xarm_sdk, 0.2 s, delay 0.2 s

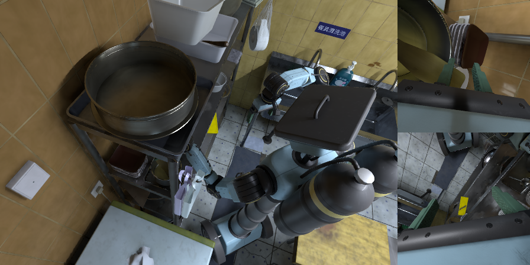R 291 12 393, 0 0 -100, 0 100 0, 110. L 412 509 147, 28 74 -61, 45 47 76, 37. Camera -154 595 1222, 47 -28 -83, -42 -91 7
right.set_servo_cartesian([291.5, 11.6, 393.3, 180.0, 0.0, -180.0])
right.set_gripper_position(850)
left.set_servo_cartesian([412.3, 508.6, 147.5, 128.8, -11.3, 149.8])
left.set_gripper_position(282)

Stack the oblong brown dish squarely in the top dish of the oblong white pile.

right.set_servo_cartesian([291.7, 11.1, 393.3, 179.9, 0.0, -180.0])
left.set_servo_cartesian([433.8, 453.3, 167.8, 128.8, -11.3, 150.3])
left.set_gripper_position(351)
